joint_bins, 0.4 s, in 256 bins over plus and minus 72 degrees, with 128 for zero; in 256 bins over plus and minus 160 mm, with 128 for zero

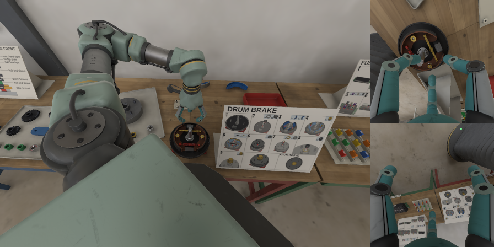R joints -10 122 25 109 -91 110 83, 362 -405 457, 0 0 -100, 0 100 0, 142, tips 0 -82 147, 71 41 147, -71 41 147. L joints 87 72 -98 130 -128 98 79, 354 334 182, 0 0 -100, 64 77 0, 52, tips 0 34 147, 29 -17 146, -29 -17 147. Torso joints 490. Base. Head 48 54. Camera 73 54 676, 39 44 -81, 74 -67 0

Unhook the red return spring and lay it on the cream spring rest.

128 128 128 128 128 128 128 255 128 128 128 128 128 128 128 128 128 123 127 133 134 125 130 161 88 128 128 128 128 128 128 128 128 128 129 128 128 128 128 128
